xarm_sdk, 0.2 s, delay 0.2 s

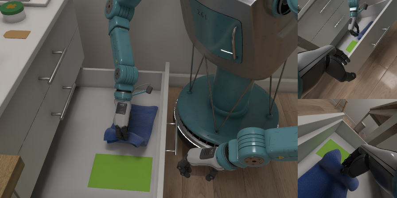R 501 -92 371, 6 5 -100, 80 60 8, 3, tips 15 31 125, 22 49 125, 5 50 125. L 478 233 495, 0 0 -100, -49 87 0, 41, tips 15 -19 124, 21 -74 125, 4 -75 125. Camera 861 479 1227, -45 -54 -71, -76 65 -1
right.set_servo_cartesian([501.0, -92.3, 370.9, 175.4, 0.1, 127.0])
right.set_gripper_position(30)
right.move_thumb(15.2, 30.7, 124.8)
right.move_index(22.2, 48.7, 125.1)
right.move_middle(5.3, 49.5, 125.3)
left.set_servo_cartesian([478.3, 233.5, 495.1, 179.8, 0.1, -150.4])
left.set_gripper_position(359)
left.move_thumb(15.1, -18.8, 124.3)
left.move_index(21.2, -74.3, 125.2)
left.move_middle(4.2, -74.5, 125.0)

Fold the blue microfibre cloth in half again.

right.set_servo_cartesian([449.4, -129.9, 396.8, 172.5, 0.0, 126.9])
right.set_gripper_position(0)
right.move_thumb(17.9, 61.3, 112.8)
right.move_index(18.1, 29.6, 115.1)
right.move_middle(5.0, 40.8, 120.4)
left.set_servo_cartesian([478.2, 233.4, 494.9, 179.8, 0.1, -150.4])
left.set_gripper_position(362)
left.move_thumb(15.4, -18.7, 124.0)
left.move_index(21.5, -74.2, 125.2)
left.move_middle(4.6, -74.6, 124.8)
